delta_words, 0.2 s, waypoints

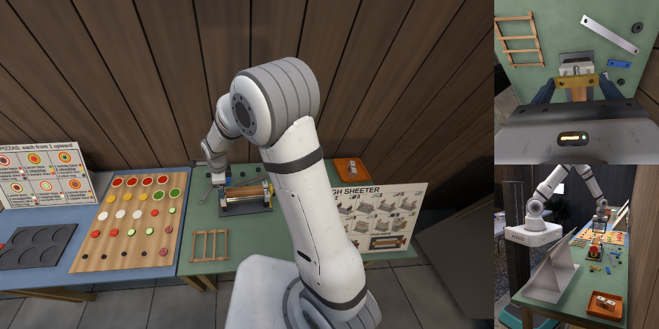R -105 644 432, 0 100 0, -12 0 99, 84. Base. Camera 810, 0 76 65, 100 0 0

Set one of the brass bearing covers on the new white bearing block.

R down 5 close 10 B500500500
